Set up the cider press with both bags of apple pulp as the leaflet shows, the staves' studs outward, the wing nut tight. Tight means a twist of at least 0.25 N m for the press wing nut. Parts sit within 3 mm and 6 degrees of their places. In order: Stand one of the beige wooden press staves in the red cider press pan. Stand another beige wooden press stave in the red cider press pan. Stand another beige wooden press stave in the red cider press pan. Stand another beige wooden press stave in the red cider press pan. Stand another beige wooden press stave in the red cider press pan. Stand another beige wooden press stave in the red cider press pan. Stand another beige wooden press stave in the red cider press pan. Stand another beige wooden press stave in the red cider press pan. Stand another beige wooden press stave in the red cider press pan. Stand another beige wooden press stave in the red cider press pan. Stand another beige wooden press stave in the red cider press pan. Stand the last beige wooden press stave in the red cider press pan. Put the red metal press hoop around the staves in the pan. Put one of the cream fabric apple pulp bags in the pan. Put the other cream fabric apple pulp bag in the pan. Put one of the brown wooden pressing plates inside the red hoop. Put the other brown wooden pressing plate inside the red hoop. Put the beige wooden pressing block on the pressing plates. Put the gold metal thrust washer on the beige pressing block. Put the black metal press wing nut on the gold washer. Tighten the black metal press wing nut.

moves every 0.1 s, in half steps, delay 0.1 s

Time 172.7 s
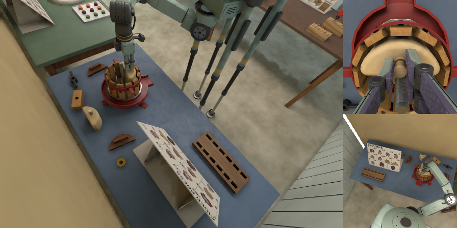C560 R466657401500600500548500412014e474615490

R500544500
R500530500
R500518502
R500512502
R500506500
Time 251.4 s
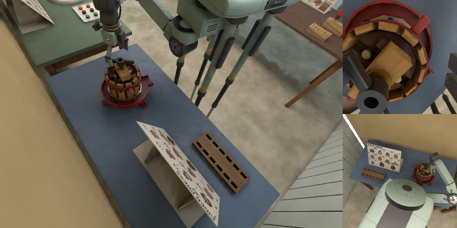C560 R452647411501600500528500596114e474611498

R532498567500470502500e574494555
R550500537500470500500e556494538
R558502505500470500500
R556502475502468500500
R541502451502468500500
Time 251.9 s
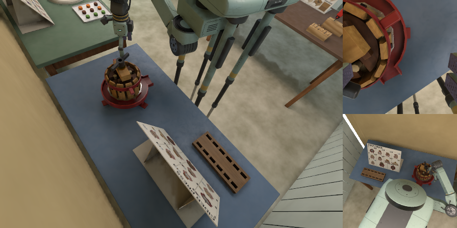C560 R463647422499600500499500600114e485610505

R519504431502468498500
R491502422500470498500
R458500421500468498500
R430500436500468500500
R413502464498470500500
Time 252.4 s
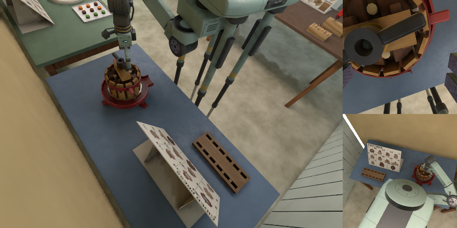C560 R461648403500600501469499595114e467607489

R406502490498470500500
R412502521498470502500e499510504
R428502547498470502500e520504527
R456500564498470502500e529514541
R486500566500470502500e542502549
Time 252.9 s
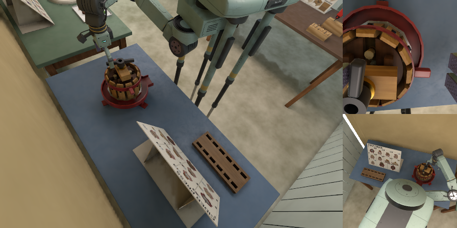C560 R439648407501600500443500582114e467612491

R516498562500470502500e550496549
R543498542500470502500e543504542
R560500517500468500500e534496528
R564502485500468500500e524474508
R560502453502468500500e494470481
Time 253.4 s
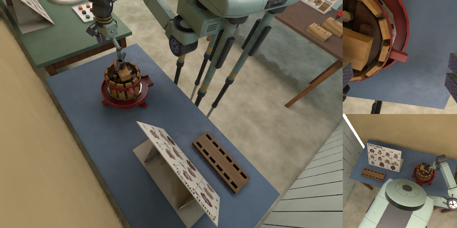C560 R446648417499600500423500564114e476611499

R545504428502468498500e460478453
R519504409500468498500
R489504404500470498500
R461504414500470500500
R438502435498470500500
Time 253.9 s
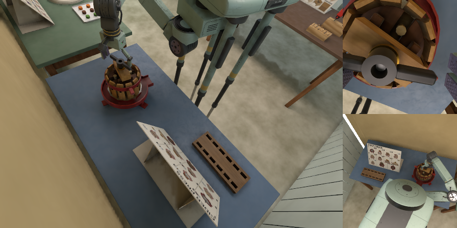C560 R453649396500600501407500536114e463605481

R421500461498470500500
R418502490498470500500
R428502518498470502500
R447500543498470502500
R477498558498470502500
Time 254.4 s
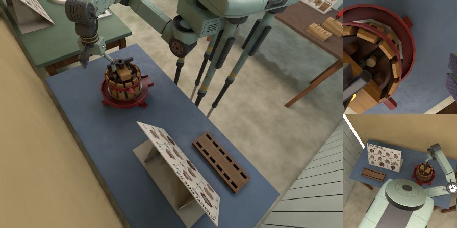C560 R434649391500600500400500506114e457611477

R508500560500470502500e535496552
R541502551500468502500e543486553
R563502528500468500500e532496539
R576502505502468500500
R578502483502474500500
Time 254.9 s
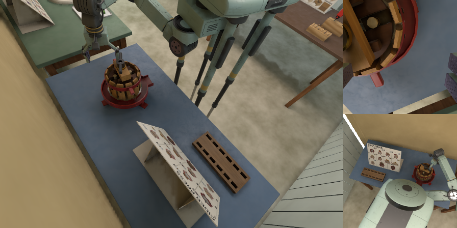C560 R442650403499600499403499477113e465611488

R569500468500486498500
R550500464500496498500
R531502463
R519500470500500498473
R514494487
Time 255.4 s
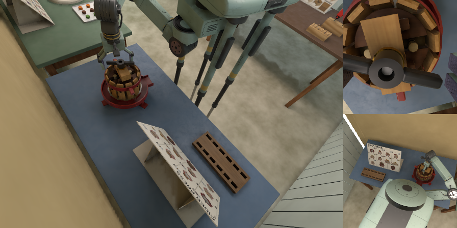C560 R456650395499600500405499467114e462608482

R514490499
R515490503
R511492502
R504496501
hold
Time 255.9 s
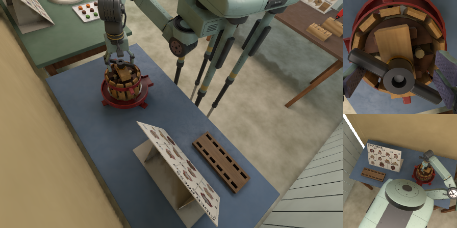C560 R459648394500600500405500467087e463607483

hold
R498496502500518500500
R496494503500538500500
R496494501500544500500
R496498501502546500500
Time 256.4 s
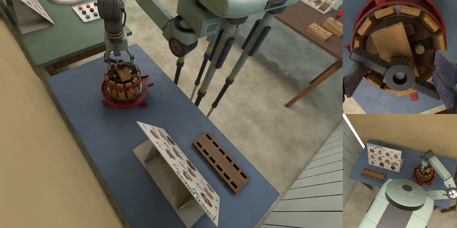C560 R459647395500600500401500489087e466603483

R498500500500546500500e500498498
R498498498500544500500e494508499
R498500498500534500500
R498500500500526500500
R498500500500524500500
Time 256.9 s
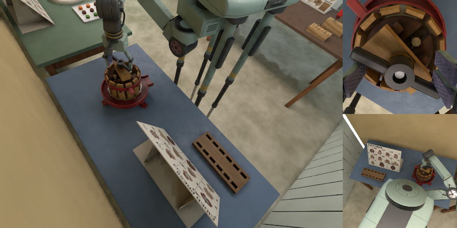C560 R458647395500600500403500525087e467601483

R498500500500524500500e496504499
R498500500500522500500e485520499
R498500500500524500500
R498500500500524500500
R498498500500524500500
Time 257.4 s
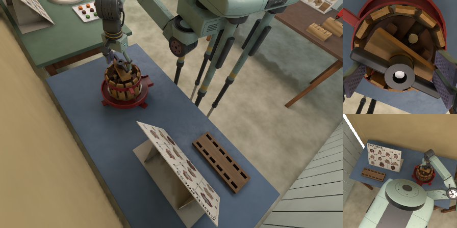C560 R458647395500600500411500545087e466602483

R498498500500518500500
R498498500500514500500
R500500500500498500500
R500500500500496500500
hold
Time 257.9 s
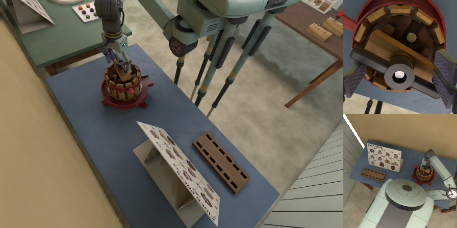C560 R458647395500600500412500548087e467601483

hold
hold
R500490500500492500518
R500476502500486500534
R500452502500490500500
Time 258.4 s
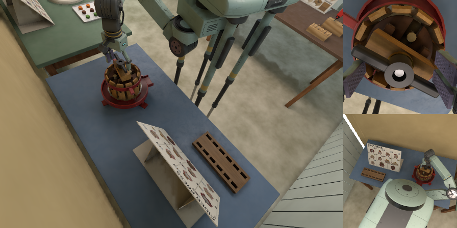C560 R458644395500600500410500544093e467601483

R505430503
R525430513
R550440527
R582468543e527502533
R605488555e530518547
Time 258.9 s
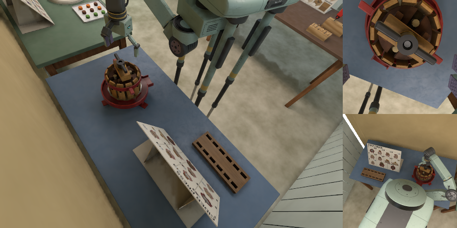C560 R465629399500600500410500543120e471596484

R603498555e534516548
R592500551e537510542
R567502538e529506531
R543504522
R520504510
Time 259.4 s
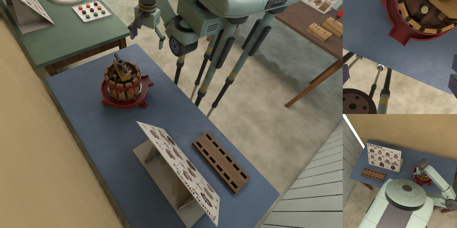C560 R489628412499600500410499543120e480599496

R507502505
hold
hold
hold
hold
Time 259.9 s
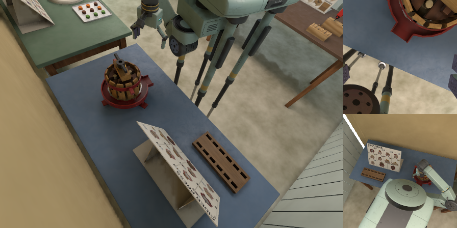C560 R490628413500600500410500543120e481599497

hold
hold
hold
hold
hold
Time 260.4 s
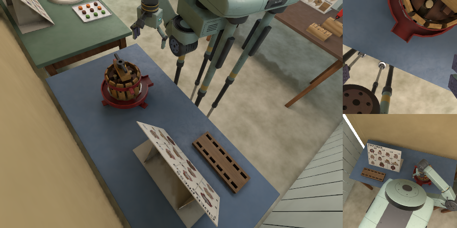C560 R490628413500600501410500543120e481599497

hold
hold
hold
hold
hold
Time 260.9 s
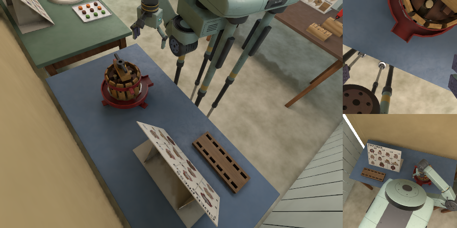C560 R490628413500600501410500543120e481599497

done
